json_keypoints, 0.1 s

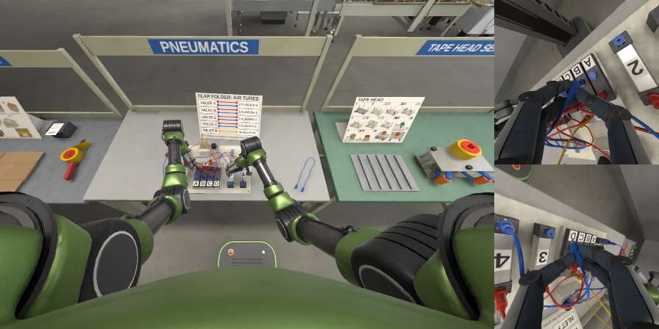R 507 92 152, -19 68 -71, -33 64 70, 3, tips 0 -10 144, 12 11 147, -12 9 146. L 547 303 152, -47 -34 -82, 51 65 -56, 0, tips 0 6 143, 12 -15 147, -12 -4 144. Base. Head 0 60. Camera 105 2 937, 50 0 -87, 0 -100 0
{"right": {"points": [530.0, 10.9, 236.8, 510.6, 84.8, 143.5, 502.9, 99.5, 159.6], "thumb": [0.0, -10.1, 143.8], "index": [11.5, 11.3, 146.6], "middle": [-11.5, 9.1, 145.6]}, "left": {"points": [603.0, 344.0, 249.6, 552.0, 309.4, 146.1, 541.9, 296.3, 157.4], "thumb": [0.0, 6.4, 143.3], "index": [11.5, -15.3, 147.5], "middle": [-11.5, -4.3, 143.8]}, "base": [0.0, 0.0, 0.000], "head": [0.002, 1.046]}

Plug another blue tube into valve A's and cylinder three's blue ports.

{"right": {"points": [488.4, 18.2, 230.7, 502.7, 86.4, 132.5, 492.2, 100.1, 142.5], "thumb": [0.0, -0.2, 139.3], "index": [11.5, 0.3, 142.1], "middle": [-11.5, 1.0, 142.1]}, "left": {"points": [560.9, 350.7, 245.2, 544.2, 309.3, 133.3, 530.6, 297.2, 141.6], "thumb": [0.0, -6.4, 137.0], "index": [11.5, 0.8, 141.0], "middle": [-11.5, 2.2, 140.8]}, "base": [-0.1, 0.0, 0.000]}
